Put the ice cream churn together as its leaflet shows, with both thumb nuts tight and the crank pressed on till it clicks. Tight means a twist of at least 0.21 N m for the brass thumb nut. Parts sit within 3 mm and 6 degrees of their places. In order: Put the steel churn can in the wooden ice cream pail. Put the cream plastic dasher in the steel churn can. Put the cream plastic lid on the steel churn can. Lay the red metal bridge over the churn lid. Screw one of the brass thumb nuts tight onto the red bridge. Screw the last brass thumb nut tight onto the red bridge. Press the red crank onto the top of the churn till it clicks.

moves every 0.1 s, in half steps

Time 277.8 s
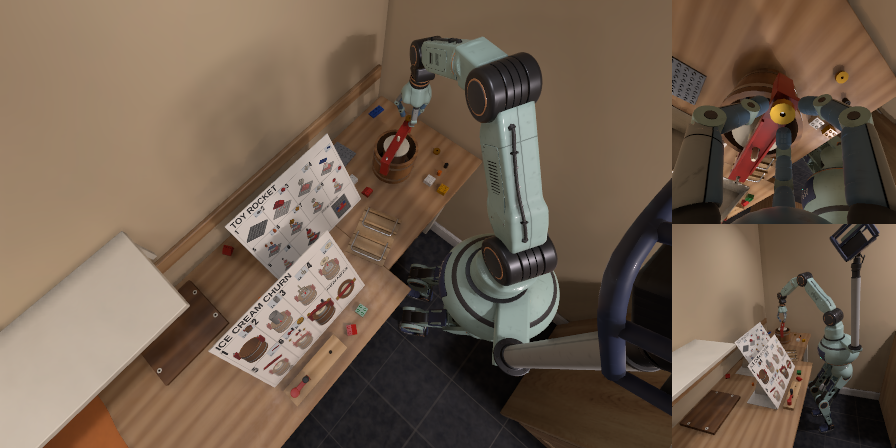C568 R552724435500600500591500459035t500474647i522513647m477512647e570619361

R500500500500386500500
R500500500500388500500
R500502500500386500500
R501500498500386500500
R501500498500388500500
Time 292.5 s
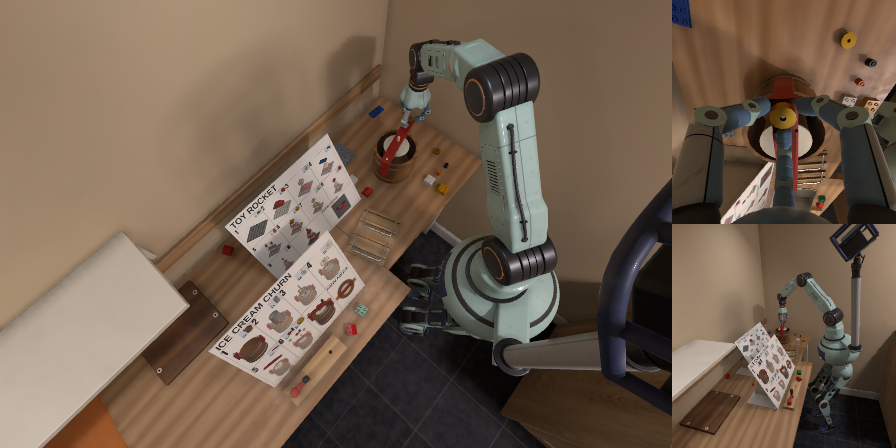C568 R552726435500600500548500412033t500475646i521512646m479513647e570619362

R502488501500452500500
R500494500500416500500
R500500500500394500500
R500500500500388500500
R500500500500386500500
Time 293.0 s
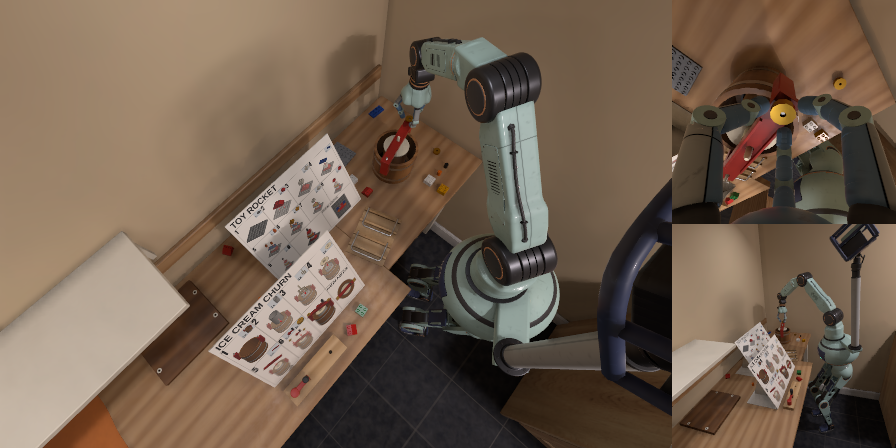C568 R552724435500600500595500470034t500475646i522512646m478513647e570619361

R500500500500386500500
R500500500500388500500
R500500500500386500500
R500500500500386500500
R500500500500388500500
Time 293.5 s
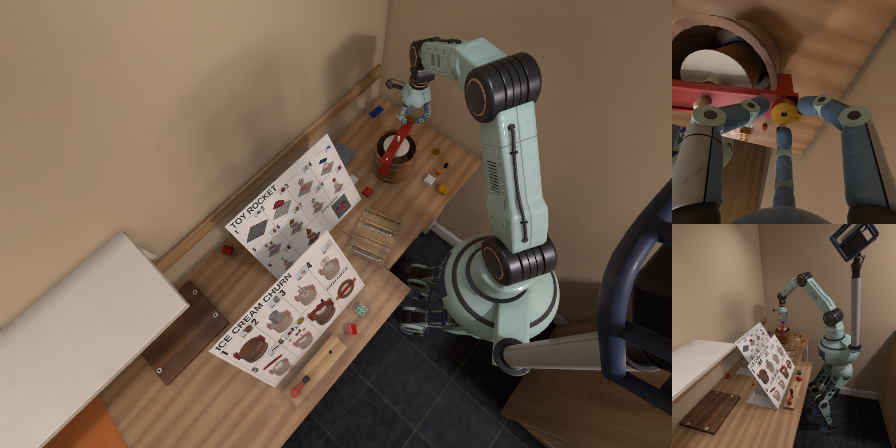C568 R552724435500600500572500569034t500475646i522512646m478513647e570619361

R500498500500386500500
R500498500500386500500
R501500498500388500500
R500500500500388500500
R500500500500386500500
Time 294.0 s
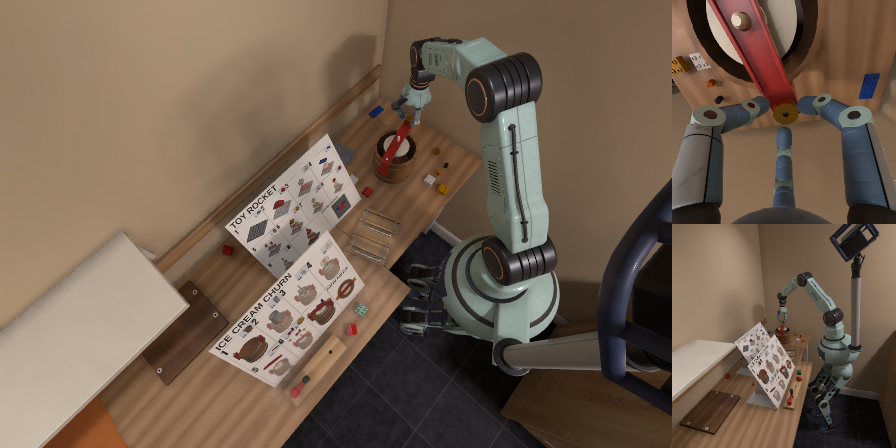C568 R553724435500600501475499597034t500475646i522512646m478513647e570619361

R500500500500384500500
R500500500501384498500
R500500500501386498500
R498500499498386499500
R499500502498386499500
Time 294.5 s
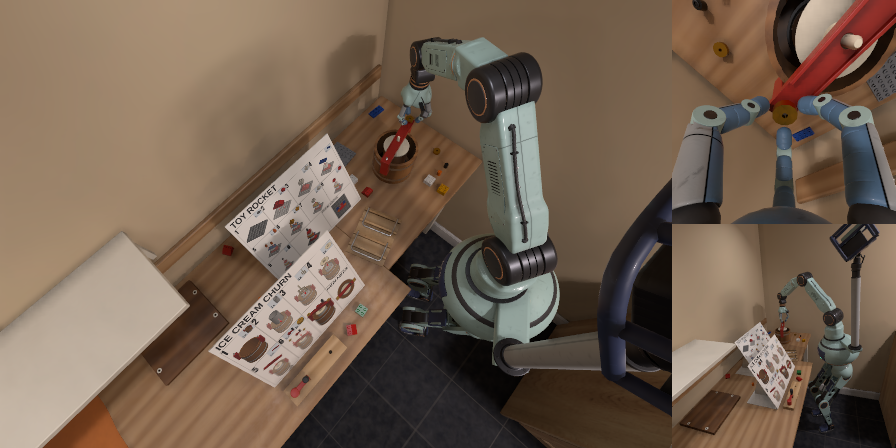C568 R553724435500600500403500524034t500475646i522512646m478513647e570619361

R499502502500386500500
R500502500500386500500
R500500500500386500500
R500500500500384500500
R500504500500404500500
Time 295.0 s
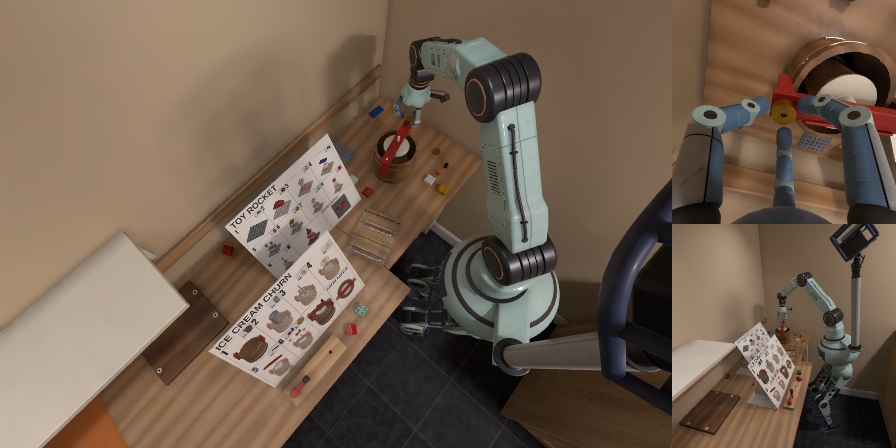C568 R552724435500600500432500426034t500475646i522512646m478513647e570619361

R500510500500438500500
R500512500500468500500t500505500i496498500m505497499
R500506500500488500500
Rt500505500m505497500
Rt500505500i496498500m504498500
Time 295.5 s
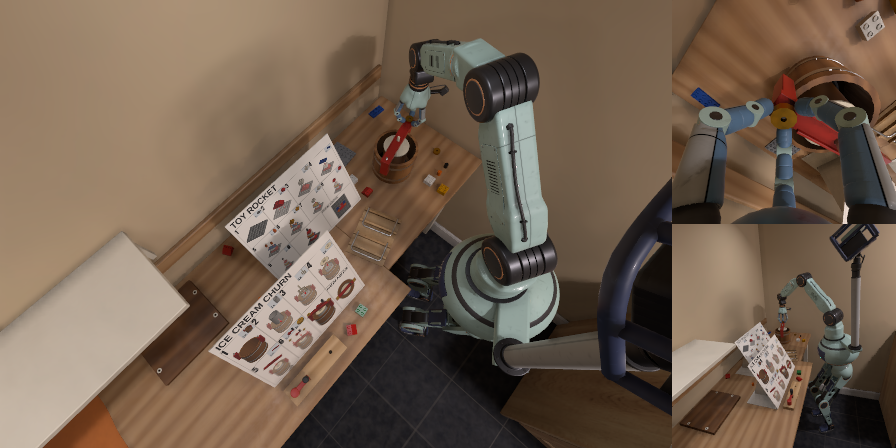C568 R552726435500600500458500409026t500479647i518510646m482511647e570620362

Rt500499500i496498500m499500500
Rt500501499i499500500m502499499
Rt500507497i493496497m509495496
Rt500512495i489493493m514492493
Ri488493493
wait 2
R501500498500544500500i489494495
R501500498500590500500
